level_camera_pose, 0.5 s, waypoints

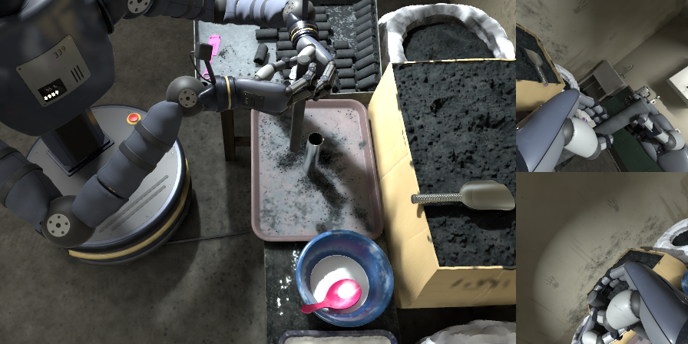R 90 663 574, 67 12 74, 74 -3 -67, 22, tips 15 28 124, 24 65 125, 6 66 125, -10 40 66, -21 39 59. L 96 729 576, -49 0 -87, -87 0 49, 18, tips 15 -30 124, 24 -63 125, 7 -63 125, -10 -43 56, -22 -42 51. Camera 1115, 1 88 47, 100 -1 0
R523666394567512574574497433022t500500500i500500500m500500500r500500500l500500500 L524682394451500413413500549018t500500500i500500500m500500500r500500500l500500500

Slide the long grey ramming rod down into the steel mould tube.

R522666394567511574574497433004t503527490i498485495m499486494r500500495l501500495 L524682394451499413413500549004t503473490i498513495m498513495
